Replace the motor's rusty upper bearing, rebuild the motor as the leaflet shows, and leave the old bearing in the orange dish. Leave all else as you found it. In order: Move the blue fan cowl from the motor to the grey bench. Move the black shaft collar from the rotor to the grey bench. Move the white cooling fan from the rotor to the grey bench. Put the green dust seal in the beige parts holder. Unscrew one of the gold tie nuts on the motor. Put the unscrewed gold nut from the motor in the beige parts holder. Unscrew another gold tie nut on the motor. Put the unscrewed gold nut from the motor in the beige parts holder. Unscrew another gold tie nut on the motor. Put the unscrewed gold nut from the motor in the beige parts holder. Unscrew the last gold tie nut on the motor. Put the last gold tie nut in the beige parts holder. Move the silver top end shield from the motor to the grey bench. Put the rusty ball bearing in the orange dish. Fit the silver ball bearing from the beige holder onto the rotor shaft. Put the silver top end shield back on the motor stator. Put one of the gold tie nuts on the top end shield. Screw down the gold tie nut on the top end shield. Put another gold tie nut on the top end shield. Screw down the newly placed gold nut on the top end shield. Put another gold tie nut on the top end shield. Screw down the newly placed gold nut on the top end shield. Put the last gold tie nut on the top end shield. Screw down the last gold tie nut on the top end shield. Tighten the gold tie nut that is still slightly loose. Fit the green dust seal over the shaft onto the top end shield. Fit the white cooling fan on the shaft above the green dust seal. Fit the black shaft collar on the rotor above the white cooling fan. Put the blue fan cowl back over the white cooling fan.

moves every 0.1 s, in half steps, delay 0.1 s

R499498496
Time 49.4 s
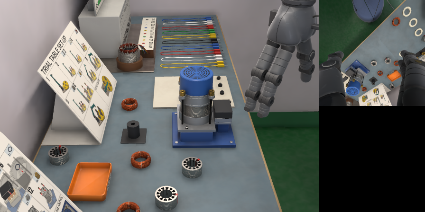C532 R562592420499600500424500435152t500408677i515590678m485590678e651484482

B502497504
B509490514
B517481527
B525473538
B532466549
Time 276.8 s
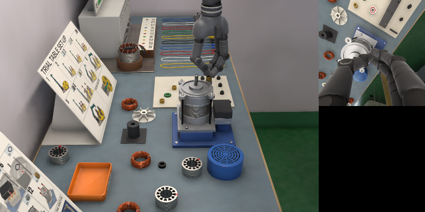C532 R538628515500600500598500520000t500493676i515506678m485506678e624513575

R501498498503592499500e498512506
R503498499501592498500
R501496498500594500500t500499500e501516509
R501496498500594500500
R503498499500592500500t500500501e502514507
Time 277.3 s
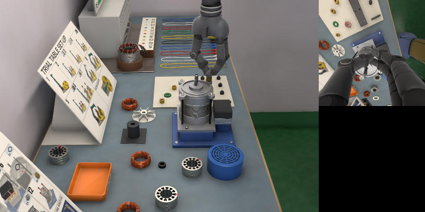C532 R538628516500600500576500435000t500494676i515506678m485506678e624516577

R503500499502594501500t500501500
R503498499502594501500e500512506
R503498497500594500500t500499500
R503496497500594500500t500499500m500499500
R503498497500594500500e501512504
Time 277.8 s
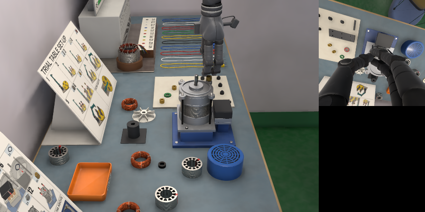C532 R538628516500600500496500400000t500493676i515506678m485506678e624520578

R503498497500592500500t500501500
R501504496500560500500e499506502
R501512496e499498497
R501510496500494500500t500499500e501484492
R501510496500478500500t500501500e499486491
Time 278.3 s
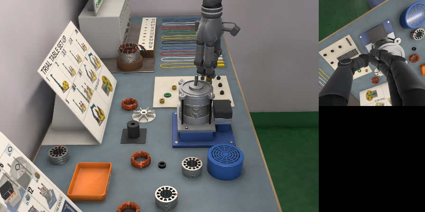C532 R539629516500600500446500416000t500494676i515506678m485506678e624517577

R501510496500450500500t500502499i500497498m500497498e499496497
R499510497498422499500t500504499i500496498m500496498e502500501
R499510497498406499500i500496498m500496498e502500501
R499508496500404500500t500505498i500495498m500495498
R499508496500404500500t500505499e500498500
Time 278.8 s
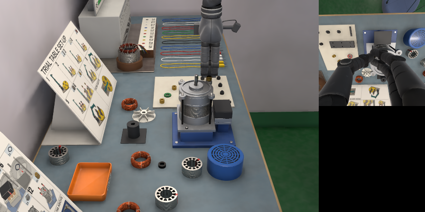C532 R539629516500600500505500400000t500495675i515506677m485506678e624514575

R500508494498402499500e503496499
R502508494498402499500e503498499
R502508494498402499500t500503499i500496498e499498497
R502508494500404500500m500496498e500498500
R502508494500406500500e499514508
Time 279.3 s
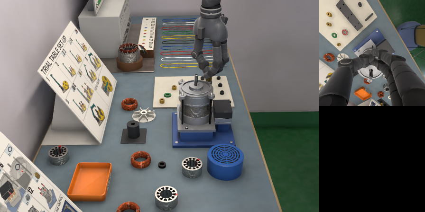C532 R538629516500600500582500443000t500495675i515506677m485506678e623511573

R504508495498406499500t500504499i500495498m500495498e499516508
R504508495498404499500e501504503
R504508495500404500500e499498497
R504508495500404500500e499498497
R506508496499402497500e499498497
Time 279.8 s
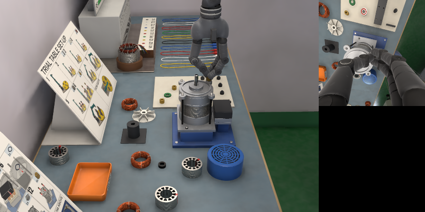C532 R538629515499600500596501528000t500496674i515506677m485506678e624509573

R506508496501402498500e499496497
R505508497500402500500e501496498
R507508498500404500500t500503499e501496498
R507508498500404500500e501494496
R504508499501404498500e499492496
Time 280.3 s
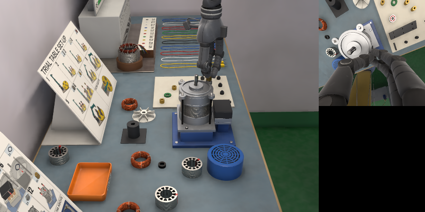C532 R538629515499600500537500593000t500495675i515506677m485506678e624506571

R504508499501404498500t500504499e497496497
R504508499500432500500e498500499
R504508499500472500500
hold
hold
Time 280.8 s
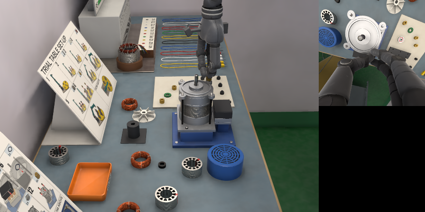C532 R538629515499600499480500598000t500495675i515506677m485506678e625504570

R502500501t500503499i500496498m500496498e500514506
R504492501t500497500i500502499m500502499e503518511
R510490503504498499500t500488501i500511500m500511500e504518514
R514492502508498502500t500483502i500515501m500515501e503514509
R511496499i500513501m500513501e503510505
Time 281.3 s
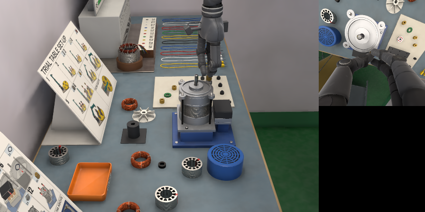C532 R540628516500600501480499598001t500488675i515511677m485511677e626507572

Re501508504
hold
hold
hold
hold
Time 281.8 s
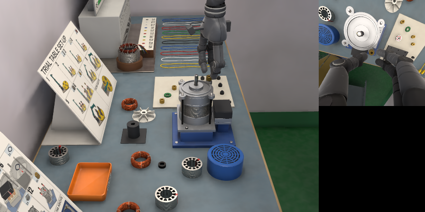C532 R540628516499600503479497598022t500477677i515521678m485521678e626507572

hold
hold
hold
R503498497
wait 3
R505506497
R507514498503500499500
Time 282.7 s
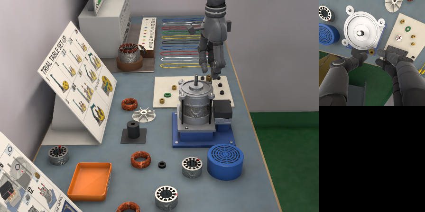C532 R541628516499600503479497598022t500477677i515521678m485521678e626508572

R504516499
R501510498
R501504498
hold
hold
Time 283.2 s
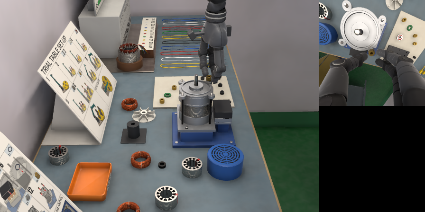C532 R541632516500600504479496598022t500477677i515521678m485521678e624509573

Rt500505499i500497500m500496500
Rt500506499i500496500m500495500
R501498496t500506500i500496500m500495500
Rt500505500i500496500m500495500
Rt500504500i500496500m500495500
Rt500499500i500496500m500495500
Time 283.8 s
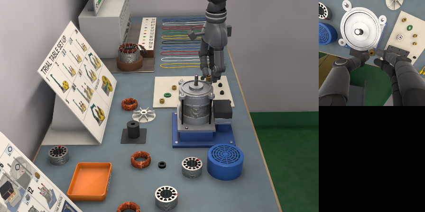C532 R541632516499600504479496598010t500484677i515517678m485515678e624509573

Rt500499500i500501500m500495500
Rm500495500
Rt500501500i500499500m500498500
Rt500505498i500495499m500498499
Rt500509497i500492498m500496498
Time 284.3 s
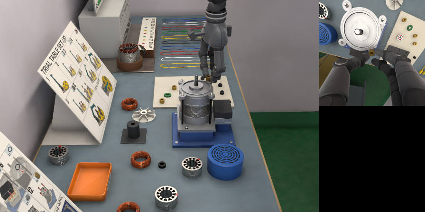C532 R541632516499600504479496598007t500483677i515517678m485509678e624509573

Rt500508497m500497498
R501496498500498500500m500497499
R501496498500490500500t500503499i500494498m500501500
R501496498500480500500
R500494500500474500500
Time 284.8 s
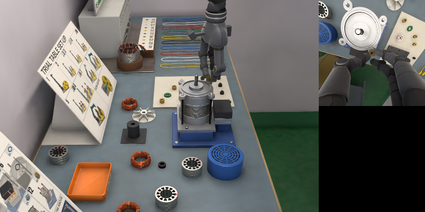C532 R541632516499600504474496597003t500486676i515516678m485506676e625509573

R500494500500472500500
R501490498500478500500t500504498m500499500
R501484496500488500500t500505498i500493498e509492499
R501470496t500506498m500498500e513486498
R498460499500502500500i500492497e515486499
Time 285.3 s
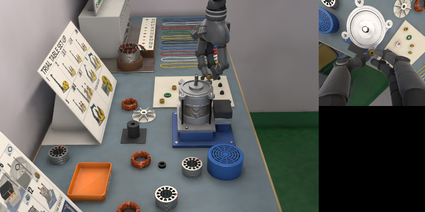C532 R541629517499600503457497590003t500486676i515516679m485506677e627507572

R492466512500524500500e511494499
R481480525502548501500i500491497m500499499e503502503
R470506541502574501500t500506498e489522509
R464528554500594500500t500507497i500490496m500498499e479538514
R462540559500602500500t500508497i500489496e476544515
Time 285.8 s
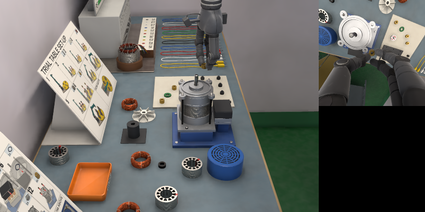C532 R536626524500600503500497600002t500486676i515516679m485504676e626509573

R462540559502602501500t500509496m500498499e476544515
R463538557504604501500i500488495e475546513
R461538557504604501500e477548514
R461540557502604501500t500508497m500499500e477550514
R460540559502604501500e479550514
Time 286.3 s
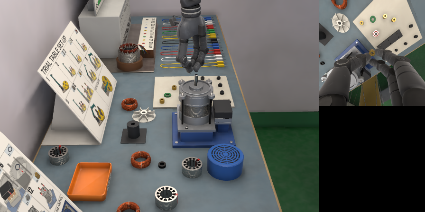C532 R525638542504600501584496554000t500487676i515516678m485503675e619521577

R462538559504604501500e479550512
R462538559504602501500e480550510
R462540559504604501500e480552510
R461538557504602501500e480554510
R461538557501604503500e480552508
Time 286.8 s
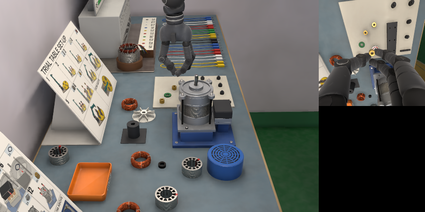C532 R514649559504600498591495458000t500487676i515516678m485502675e613534579

R462540559501604503500
R463536557504600501500
R464536554504596501500
R472538541504578501500
R480540529502556501500
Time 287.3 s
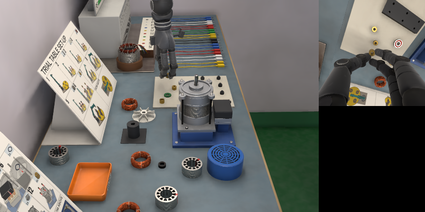C532 R504661576501600496518496402000t500487676i515516678m485502675e608548580

R489538513501530503500e487532500
R499534502e492520499
R501522496
R501514496t500506498m500501500
Rt500503499i500491497m500503501
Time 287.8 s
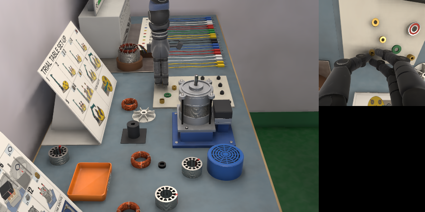C532 R502671579500600496499496400000t500487676i515516678m485502675e606553581

Rt500502499
Rt500503499
Rt500505499i500489496m500499500
Rt500504499i500492497m500499500
Rt500501500i500497499
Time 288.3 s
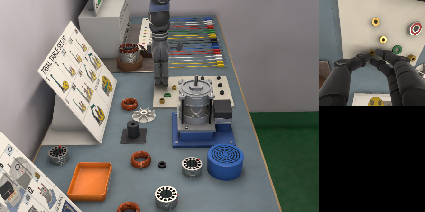C532 R502671579500600496499496400001t500487676i515516679m485504676e606553581

Rt500499500i500501500m500501500
Rt500497500i500502500m500503500
Rt500495500i500503500m500505500
Rt500494500i500504500m500506500
Rt500490501i500507500m500513502
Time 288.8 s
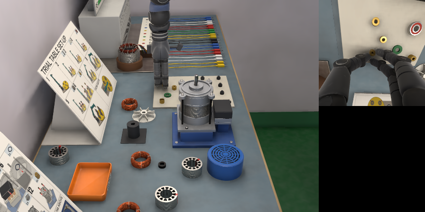C532 R502671579500600496499496400006t500485675i515519678m485507676e606553581

Rt500489502i500507500m500512502
Rt500490502
Rt500491502i500500499m500505501
Ri500497500
R503494499i500496500
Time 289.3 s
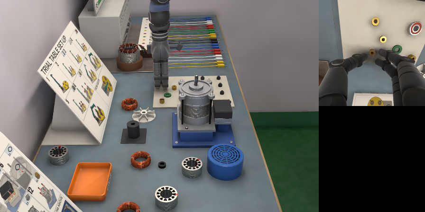C532 R501671579500600496499496400024t500476676i515525678m485520678e606553581

R503486499
R501472496t500499501
R501462496t500504500
R501468496t500505499
R501480496t500505499
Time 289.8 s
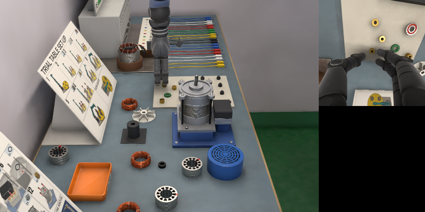C532 R502665579500600496499496400025t500473677i515521678m485521678e608550581

R501490498
hold
hold
hold
Rt500499500i500501500m500501500
Rt500490504i500510503m500510503
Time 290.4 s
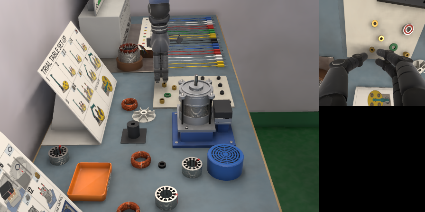C532 R502664579500600496499496400022t500477676i515521678m485521678e607549581

Rt500472507i500531506m500532506
Rt500447503i500551503m500551503
Rt500447498i500552498m500552498
Rt500459493i500538494m500538494
Rt500481495i500522495m500522495
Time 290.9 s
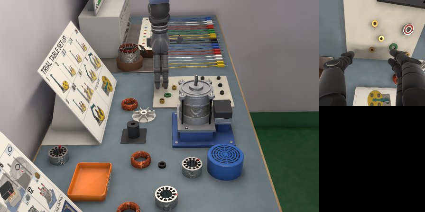C532 R502664579500600496499496400132t500421681i515576682m485576682e607550581

Rt500492497i500510497m500510497
hold
R501494496t500503499i500497499m500497499
R504486489t500511500i500488500m500488500
R509474480t500511500i500488500m500488500
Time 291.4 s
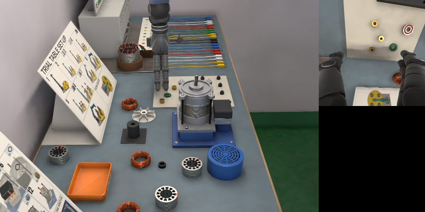C532 R502663579500600496499496400152t500411677i515587678m485587678e608549581

R514452463t500510500i500489500m500489500e507474498
R519432447502502501500t500508499i500491499m500491499e509446492
R523418436i500496500m500496500e512436489
R525410428t500503500i500501500m500501500
R525410428501502498500t500498501i500497501m500497501
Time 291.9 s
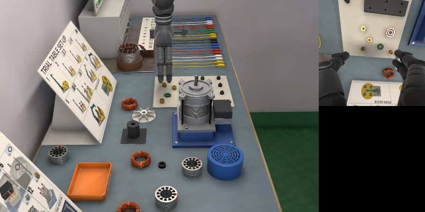C532 R506647566499600498498498400124t500426677i515572678m485572678e613535580

R525410428t500499500i500497500m500497500
R526414424t500501500i500499500m500499500e508458488
R528416419t500507500i500497500m500497500
R531428409501502498500t500502500i500499500m500500499
R536444402t500505500i500496500m500496500e499466485
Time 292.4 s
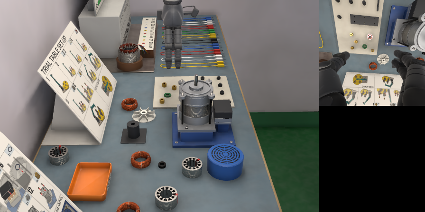C532 R513624545499600499497499400119t500429677i515570679m485570678e617524577

R536462394t500501500i500499500m500499500e497438470
R537476390499502497500t500499500i500501500m500501500e499408451
R539486391e496420453
R537494397e488460471
R531508416498500499500
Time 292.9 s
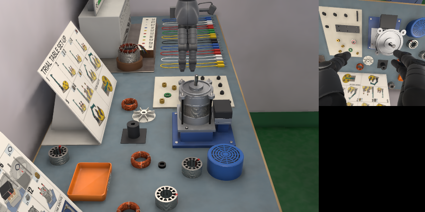C532 R523617516499600500495500400118t500429677i515569679m485569678e616505567

R522518438
R512522464498502499500
R505518485
R502508494
R503500497
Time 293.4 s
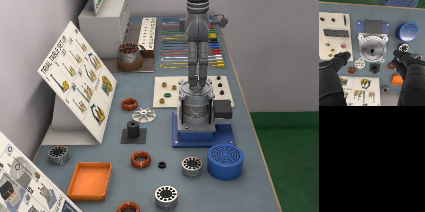C532 R527622506500600500494500400119t500428677i515569679m485569678e613507566

hold
hold
hold
hold
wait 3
R501508496
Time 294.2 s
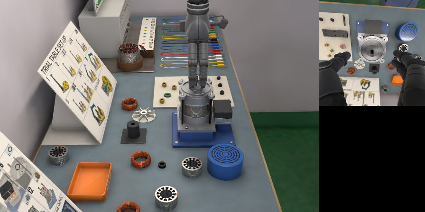C532 R527623505500600500494500400119t500428677i515569679m485569678e613507566

R499522497
R499538497e484522503
R499550497e482524503
R501550496500498500500
R503542497
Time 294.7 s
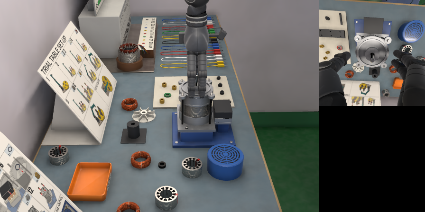C532 R527634505500600500495500400119t500428677i515569679m485569678e609512567

R503528497500500500500
R503518497
R501506496
R501500498
hold
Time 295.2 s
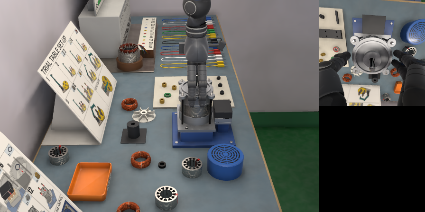C532 R527639506500600500495500400119t500428677i515569679m485569678e607515568

hold
Rt500505500i500497500m500496500
Ri500496500m500495500
Rm500495500
Rt500502500i500496500m500495500
Ri500496500m500495500
Rt500502500i500496500m500495500
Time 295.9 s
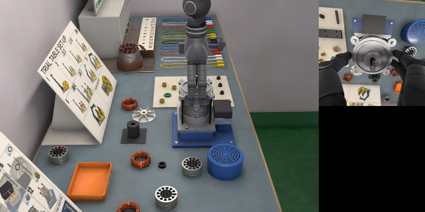C532 R527639506500600500495500400107t500433677i515564678m485562678e607515568

Rt500503500i500496500m500495500
Rt500504500i500496500m500495500
Ri500496500m500500501
Rt500503500i500501500m500501500
Rt500504500i500497500m500495500
Rt500516500i500487500m500486500
Rt500527498i500477499m500477499
